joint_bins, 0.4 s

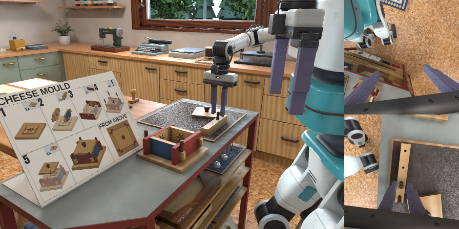R joints 65 70 -80 128 -104 85 -2, 339 -284 76, 0 0 -100, 86 -50 0, 29. L joints 113 73 -77 137 -58 108 -110, 262 271 305, 0 0 -100, 0 100 0, 128. Torso joints 340. Base. Camera 446 824 462, 7 -94 -34, -100 -8 0

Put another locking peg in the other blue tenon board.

128 128 128 127 127 128 128 1 128 128 128 128 128 128 128 255 128 128 128 128
